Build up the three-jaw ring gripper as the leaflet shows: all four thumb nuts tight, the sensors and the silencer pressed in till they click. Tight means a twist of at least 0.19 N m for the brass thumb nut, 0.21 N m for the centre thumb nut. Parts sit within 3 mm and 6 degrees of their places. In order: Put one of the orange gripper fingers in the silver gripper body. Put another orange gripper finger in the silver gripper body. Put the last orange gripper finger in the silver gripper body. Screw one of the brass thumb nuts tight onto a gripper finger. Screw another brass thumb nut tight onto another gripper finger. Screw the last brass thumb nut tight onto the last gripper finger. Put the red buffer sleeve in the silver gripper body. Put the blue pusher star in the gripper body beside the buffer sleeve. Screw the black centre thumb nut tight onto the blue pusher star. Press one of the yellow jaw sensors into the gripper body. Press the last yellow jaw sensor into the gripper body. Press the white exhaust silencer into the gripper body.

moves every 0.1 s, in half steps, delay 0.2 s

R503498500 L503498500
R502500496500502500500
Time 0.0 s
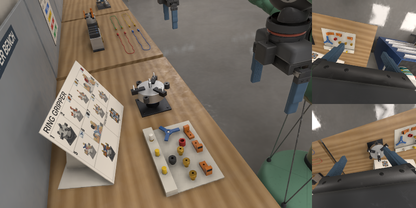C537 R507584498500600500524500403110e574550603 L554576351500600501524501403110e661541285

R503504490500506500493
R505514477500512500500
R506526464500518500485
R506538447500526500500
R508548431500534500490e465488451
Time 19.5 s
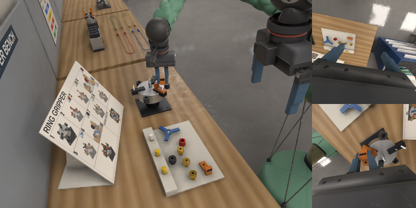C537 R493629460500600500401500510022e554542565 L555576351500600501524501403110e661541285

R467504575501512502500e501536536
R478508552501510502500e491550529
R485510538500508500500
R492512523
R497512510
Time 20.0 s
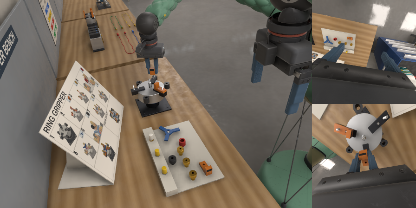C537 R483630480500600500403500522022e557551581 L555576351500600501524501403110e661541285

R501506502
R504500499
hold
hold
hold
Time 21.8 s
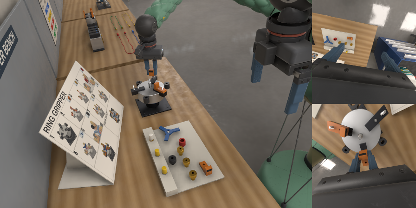C537 R483633481500600500403500523022e556553583 L555576351500600501524501403110e661541285

R503506500
R501504502
hold
hold
hold
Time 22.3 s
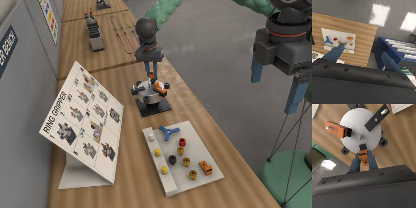C537 R482635481500600500403500524022e556554583 L554576351500600501524501403110e661541285

R504500502
R504504502
R501510502
R503512500
R503512500
R501510502
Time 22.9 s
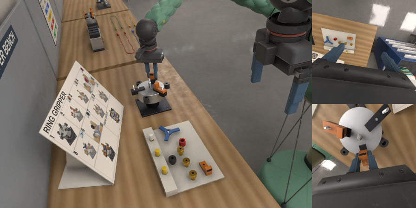C537 R483637481500600500403500524022e556555583 L555576351500600501524501403110e661541285

R503508500
R503504500
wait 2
R501500502500500500510
R501500502500500500508
hold
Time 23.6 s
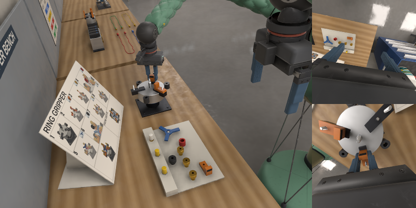C537 R483639481500600500403500524022e555556583 L555576351500600501524501403110e661541285

hold
hold
hold
hold
hold
hold
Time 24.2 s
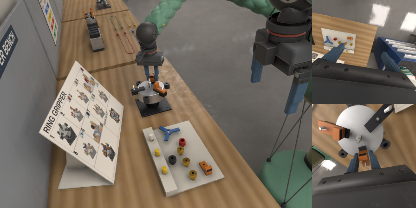C537 R482640482500600500403500524030e555557583 L555576351500600501524501403110e661541285

R503490500
R503482500
R503466500
R503454500e499488488
R505442494500498500500e500480483
R508438484e497480478
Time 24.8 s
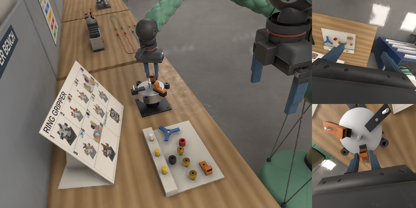C537 R483635481500600500403500524030e556555583 L554576351500600501524501403110e661541285

R516446467500494500500e490482468
R523458449500492500500e484482457
R531474426500488500500e476486441
R537494410500486500503e469492431
R543512394500484500500e462498419
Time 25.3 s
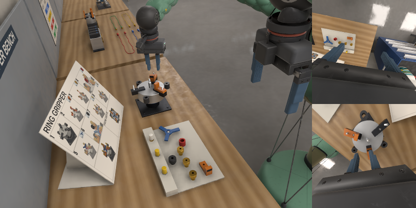C537 R486622472500600500402500519030e556549578 L555576351500600501524501403110e661541285

R545520387500482500500e461500410
R548524385500482500500e460504406
R549526382498482501500e461508400
R549526382498482501500e463512396
R548524385500482500500e468516395
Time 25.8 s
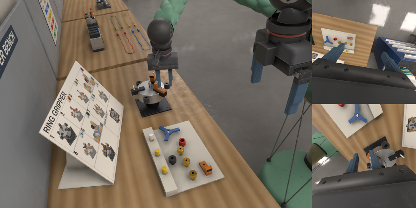C537 R498627442500600501400500503033e549546559 L554576351500600501524501403110e661541285

R551526381499482498500e469518390
R548524385497482500503e474520391
R548524385498482501500e478524389
R549526382498482501500e480528382
R547526383498482501500e485530381
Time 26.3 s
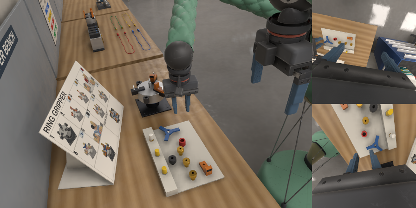C537 R511634410500600500401500486036e542547532 L555576351500600501524501403110e661541285

R546530392500484500500e491534386
R539532406500486500500e493538400
R534536420497486500500e494542411
R526534443497490500500
R520534459498494501500
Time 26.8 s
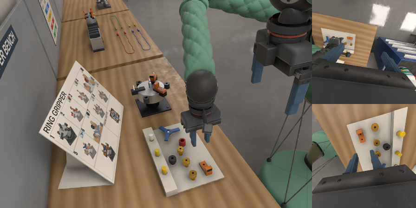C537 R523643380500600501404501471036e540552503 L555576351500600501524501403110e660541285

R511526478498496501500
R506520491
R503512500
hold
R501498502
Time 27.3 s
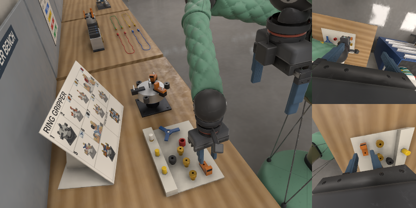C537 R526651372500600500406500466036e540558493 L555576351500600501524501403110e660541285

R501498502
hold
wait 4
R501496504
hold
hold
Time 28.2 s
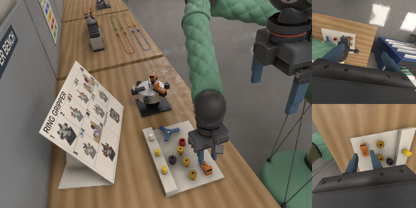C537 R526652372500600500406500466036e539558492 L555576351500600501524501403110e660541285

R502496503
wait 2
R503502500
R502510499
R503524498
R503532498
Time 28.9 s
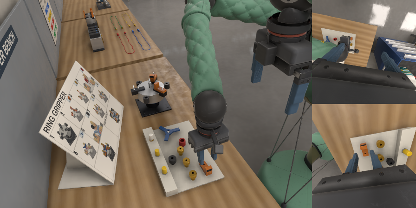C537 R526653372500600500406500466036e539558493 L555576351500600501524501403110e660541285

R503538498500502500500
R503538500
R502530503
R502518503
R501508502
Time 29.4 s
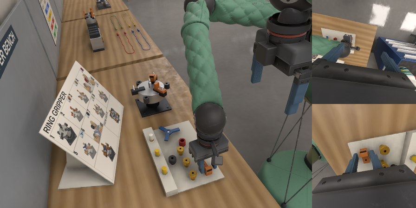C537 R527663371500600500405500467036e538564490 L555576351500600501524501403110e660541285

hold
hold
R502498503500500500464
hold
hold
hold
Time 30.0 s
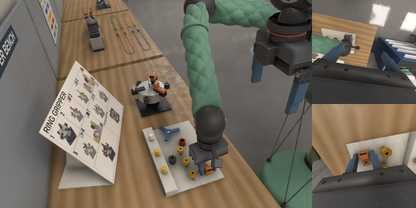C537 R526665371500600500405500467036e538565490 L555576351500600501524501403110e660541285

hold
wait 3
R501488502e501504487
R501480502
R501464502
R501452504
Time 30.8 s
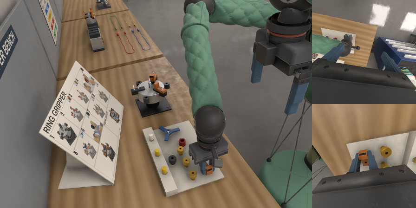C537 R526664371500600500405500467022e538565490 L554576351500600501524501403110e660541285

R497436510500496500500
R493430517500492500500
R484428533500486500500
R475432547500480500500e499486537
R463444565500472500500e495494552
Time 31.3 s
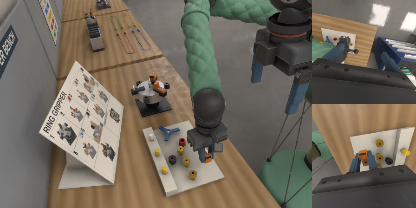C537 R525649373500600500407500463022e539558494 L555576351500600501524501403110e660540285

R453456580500464500500e490506566
R443468596500458500500e488516577
R439478604500454500500e489524581
R437480608500452500500e490528583
R437480608500452500500e493526581
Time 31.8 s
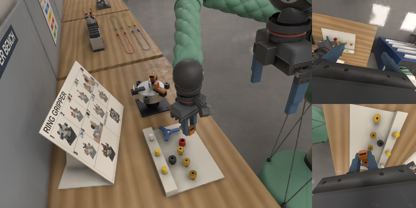C537 R512638394500600500424500435022e538555513 L555576351500600501524501403110e660541285

R436480611502450499500e497528578
R439480607501450502500e499528572
R437480608501452502500e504526571
R437480608500452500500e505526565
R435480609500450500500e505528563
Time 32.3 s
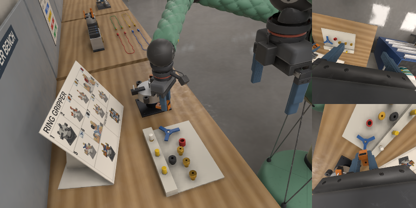C537 R494633423500600500461500408022e538559539 L555576351500600501524501403110e661541285

R435480609500450500500e507526559
R440486606501454502500e506528550
R444488598501456502500e504528541
R451494583500462500500e504522529
R461500569500468500500
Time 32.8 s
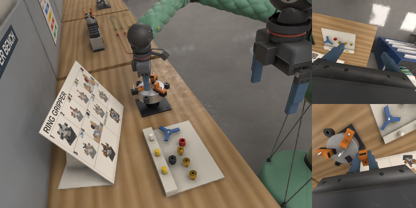C537 R477629451500600500505500400022e541565559 L555576351500600501524501403110e661541285

R473506551501478502500
R483508534501486502500
R491510519500492500500
R497510507500496500500
R500506503
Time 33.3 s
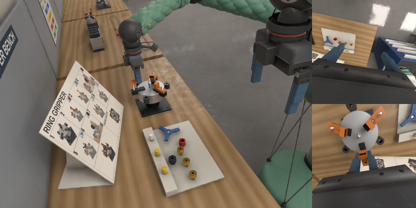C537 R468631466500600500528500404022e544569568 L555576351500600501524501403110e661541285

R501502502
hold
hold
hold
hold
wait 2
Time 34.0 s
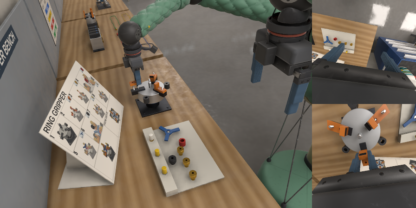C537 R468632466500600500529500404022e543570569 L555576351500600501524501403110e661541285

R504498502
R504500502
R502506503500502500500
R502508503
R502506503
R503504500
hold
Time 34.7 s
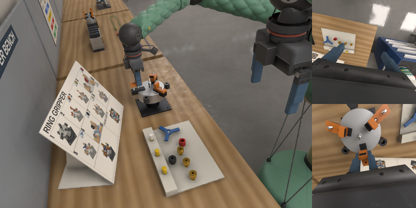C537 R468634466500600500528500404022e543570569 L555576351500600501524501403110e661541285

hold
hold
R502500503
R502504503
R501510502
R501512502
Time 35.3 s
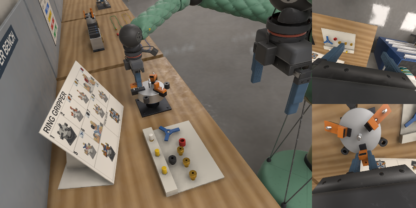C537 R468635466500600500528500404022e543571569 L555576351500600501524501403110e661541285

R501512502
R502510503
R504508502
R504504502
hold
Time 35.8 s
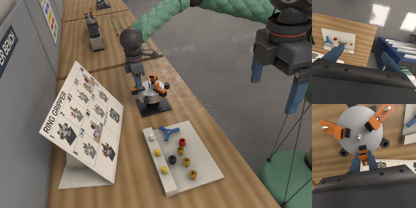C537 R468639466500600500528500404022e543573569 L555576351500600501524501403110e661541285

R502498503
hold
hold
R501498502500500500510
R501498502500500500508
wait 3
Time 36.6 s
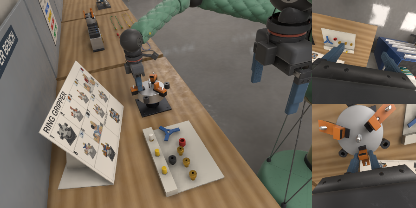C537 R468640466500600500528500404032e543573569 L555576351500600501524501403110e661541285

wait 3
R502490503
R502482503
R504468502
R503456500e497484482
R504446495
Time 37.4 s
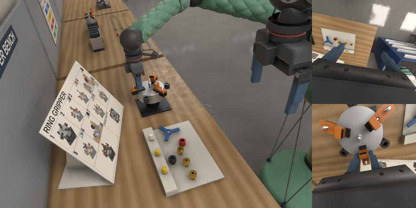C537 R468638466500600500528500404030e543573569 L554576351500600501524501403110e661541285

R510440486500498500500
R518446473500496500500
R524460458500494500503
R532478438500492500500
R541496422500492500504e480494441
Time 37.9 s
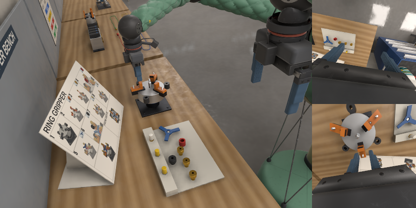C537 R470625463500600500529500404030e544566567 L555576351500600501524501403110e661541285

R549516409500490500500e476500431
R554526400500488500500e474510425
R559534392500486500500e473516416
R557534391500486500503e475516412
R555534395498488501500e475518410
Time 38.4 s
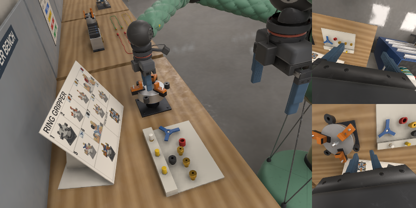C537 R481626441500600500538500407034e540564553 L555576351500600501524501403110e661541285

R557534396497488500500e478522410
R557536396499488498500e480526406
R551538403500490500500e484526404
R546542416498490501500e486530414
R539542431498490501503e489532429
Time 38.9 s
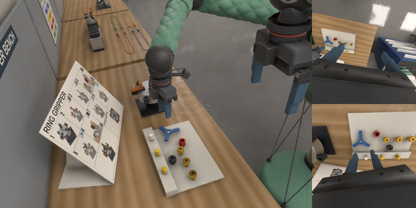C537 R496636411500600500548500413037e535567531 L555576351500600501524501403110e661541285

R529538450e491532443
R520532469500496500500e493528456
R511528485
R507520493
R504510499
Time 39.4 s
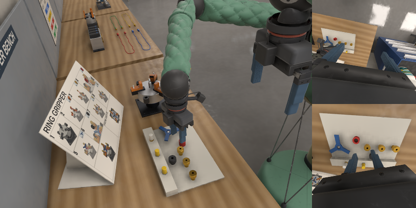C537 R505648393500600501554501416040e533572516 L555576351500600501524501403110e660541285

R501502502
hold
hold
hold
R503504500
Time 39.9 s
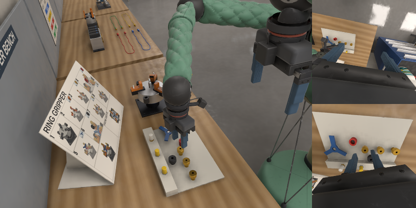C537 R506651392500600501555500416040e532573514 L555576351500600501524501403110e661541285

R502512499
R502524499
R502532499
R502532499
R501524502
R501514502
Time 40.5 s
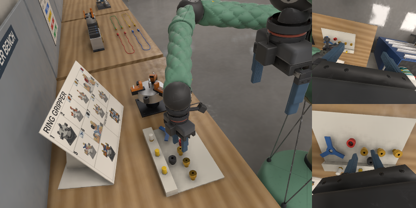C537 R506657391500600501555500416040e532577513 L555576351500600501524501403110e661541285

hold
hold
R502496503500500500460
hold
hold
hold
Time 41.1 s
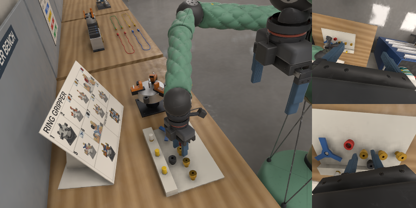C537 R506661391500600501555500416040e531579513 L555576351500600501524501403110e661541285

hold
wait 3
R501490502
R501480502
R501466502
R502452503e504482492
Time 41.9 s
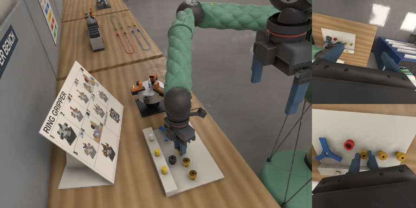C537 R506660391500600501555500416024e531579513 L555576351500600501524501403110e661541285

R500438510
R498428518498498501500
R497426534499496498500
R493428552500494500500
R488436572500492500500
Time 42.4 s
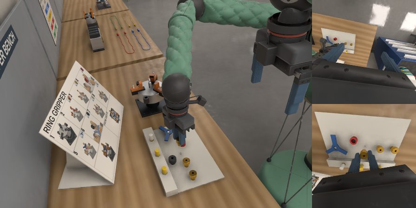C537 R505647393500600500555500417024e533572516 L555576351500600501524501403110e661541285

R486446588500492500500e509486567
R483458605502490499500e511490578
R480464617502488499500e512498587
R479468620500488500500e516504592
R481470619500488500500e519506589
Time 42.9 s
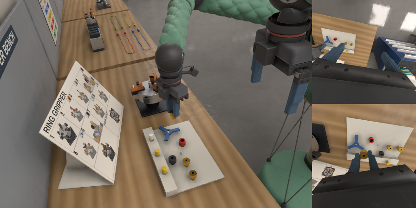C537 R502632413500600500561500421024e536565535 L555576351500600501524501403110e661541285

R482476616500488500500e520510584
R481480609502488499500e520514577
R486488591502492499500e517514559
R489496574500494500500e513514547
R493502552500494500500
